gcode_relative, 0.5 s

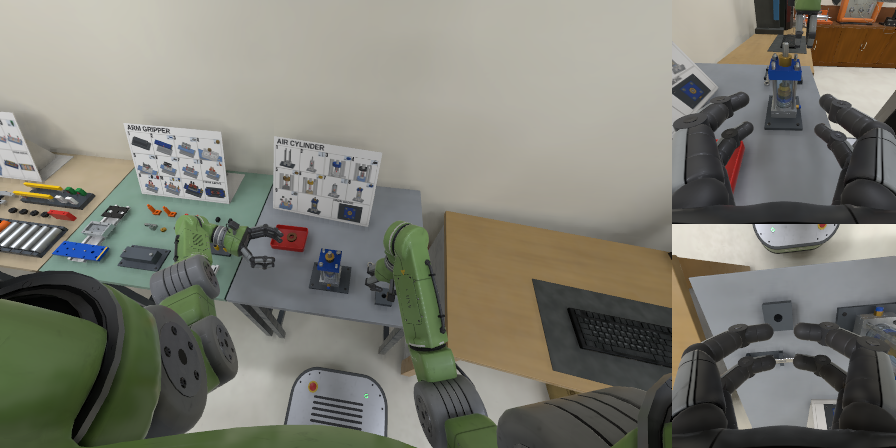R 400 -96 132, -1 1 -100, 7 100 0, 18, tips 18 -17 130, 18 17 131, -18 17 131, -18 -17 131. L 461 258 160, 0 -97 -26, -100 0 0, 72, tips 18 44 147, 18 -44 147, -18 -43 147, -18 44 146. Base. Camera 105 12 832, 58 8 -81, 14 -99 0

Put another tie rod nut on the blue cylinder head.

T1 G91 G1 X13.9 Y-58.9 Z-48.0 A-0.1 B-0.1 C2.4 S18.2
T2 G91 G1 X0.0 Y0.0 Z0.0 A0.0 B0.0 C0.0 S71.9
